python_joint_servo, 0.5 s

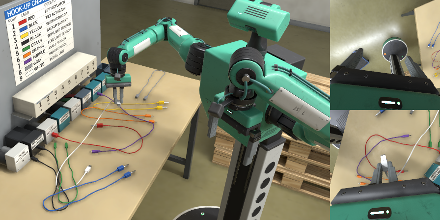R joints 102 111 -108 131 91 -80 -48, 321 -481 1024, 8 18 -98, 93 -38 1, 15. L joints 130 52 -93 95 119 -115 48, 504 318 1404, 0 0 -100, 0 -100 0, 110. Torso joints 717. Base. Camera 1088 761 1968, -54 -63 -56, -79 60 8
right.servo_j([1.778, 1.937, -1.878, 2.286, 1.582, -1.391, -0.839])
right.gripper.move(0.015)
left.servo_j([2.274, 0.912, -1.630, 1.654, 2.073, -2.015, 0.846])
left.gripper.move(0.110)
torso.move(0.717)
base.move(0.000, 0.000, 0.000)

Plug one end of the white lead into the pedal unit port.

right.servo_j([1.774, 2.166, -1.923, 2.227, 1.464, -1.309, -0.478])
right.gripper.move(0.000)
left.servo_j([2.272, 0.910, -1.631, 1.652, 2.071, -2.014, 0.844])
